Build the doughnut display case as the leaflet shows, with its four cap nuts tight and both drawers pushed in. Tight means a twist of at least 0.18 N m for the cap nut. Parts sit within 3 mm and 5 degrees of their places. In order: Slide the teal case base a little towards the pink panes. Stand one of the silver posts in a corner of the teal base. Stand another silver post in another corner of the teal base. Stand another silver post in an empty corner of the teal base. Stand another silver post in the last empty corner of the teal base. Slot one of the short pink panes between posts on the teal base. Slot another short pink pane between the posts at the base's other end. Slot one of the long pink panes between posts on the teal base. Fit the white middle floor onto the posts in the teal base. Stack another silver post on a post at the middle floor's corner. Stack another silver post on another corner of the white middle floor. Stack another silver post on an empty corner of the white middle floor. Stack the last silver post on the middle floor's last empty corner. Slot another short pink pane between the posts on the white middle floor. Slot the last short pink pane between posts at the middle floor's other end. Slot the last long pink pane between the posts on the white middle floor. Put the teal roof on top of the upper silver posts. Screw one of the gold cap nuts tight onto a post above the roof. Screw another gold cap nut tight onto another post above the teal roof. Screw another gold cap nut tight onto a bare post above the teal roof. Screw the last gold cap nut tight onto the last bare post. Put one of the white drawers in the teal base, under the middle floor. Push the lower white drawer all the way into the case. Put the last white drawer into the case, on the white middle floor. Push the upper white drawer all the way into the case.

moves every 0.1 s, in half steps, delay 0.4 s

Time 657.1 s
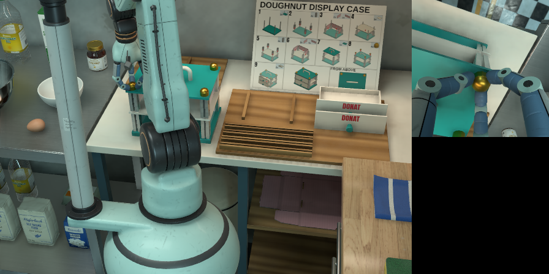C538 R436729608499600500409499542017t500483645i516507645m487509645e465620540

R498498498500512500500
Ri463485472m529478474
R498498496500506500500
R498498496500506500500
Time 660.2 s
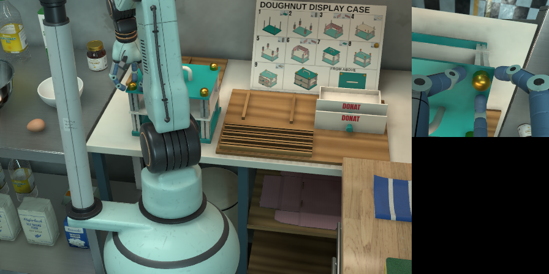C538 R437728608500600501417499555044t500470647i526515646m474515647e466620540

R503472488500524500500t500495500i505503500m495503500
R503476486498526500500t500496500
R505476486498526500500t500495500i504502500m496502500
R505478488500524498500
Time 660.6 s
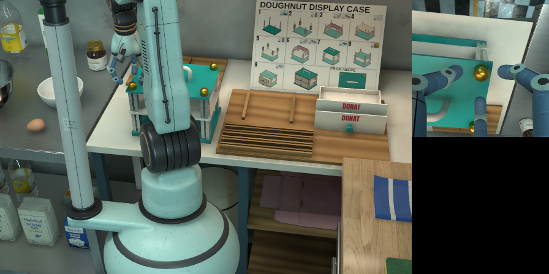C538 R437721607500600501421499561056t500464647i531518646m469518647e467618536

R503480490500520498500t500497500i503502500m497501500
R501486492498516500500i502501500m498501500
R502490494498510500500
R502494498500506500500
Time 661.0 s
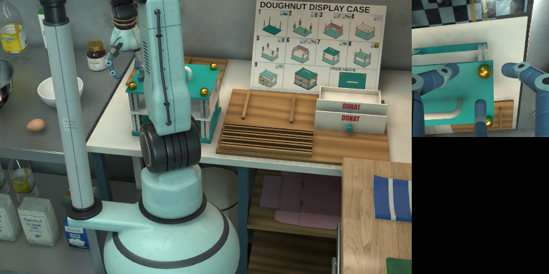C538 R438716604500600501434500575066t500459647i535520646m465520647e469617531

R500498500
hold
hold
B497499500
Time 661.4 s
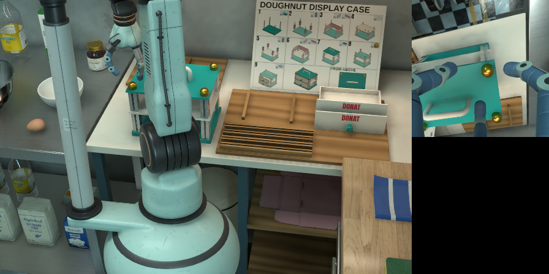C538 R438714603500600500441500581069t500457647i537521646m463521647e469617529

B487495500
B472490500
B459485500
B450481500
B446480499
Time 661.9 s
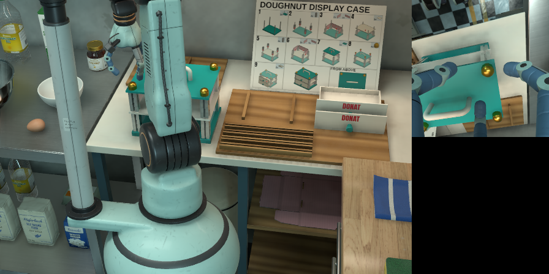C538 R438714602500600500441500581069t500457647i537521646m463521647e470617527

B446480499
B451482500
B461485500
B474490500
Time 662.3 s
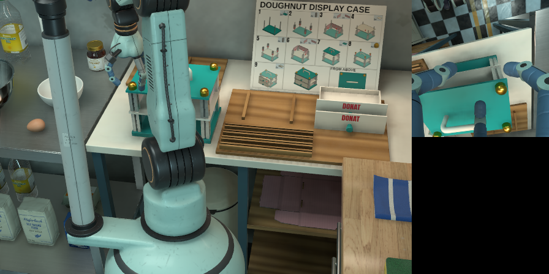C538 R442714583500600500441500581069t500457647i537521646m463521647e474617506

B488495500
hold
hold
hold
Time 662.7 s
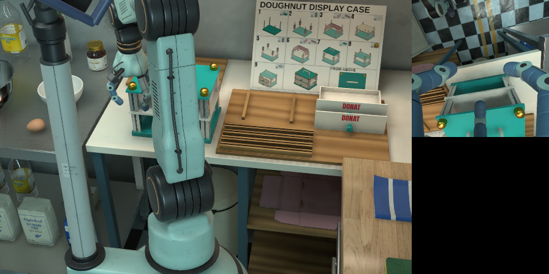C538 R446714561500600501441500581069t500457647i537521646m463521647e477617488

hold
hold
hold
hold
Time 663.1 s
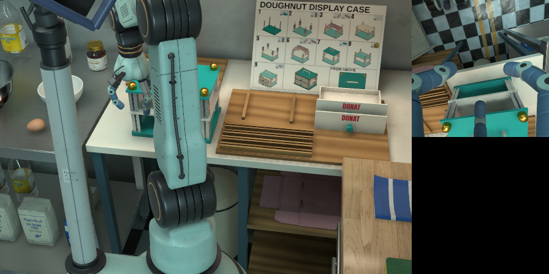C538 R446714561500600500441500581069t500457647i537521646m463521647e477617488

Rt500499500i501501500m499501500
Rt500491502i508505502m492505502
Rt500480503i520511503m480511503
Rt500470501i528516501m472516501
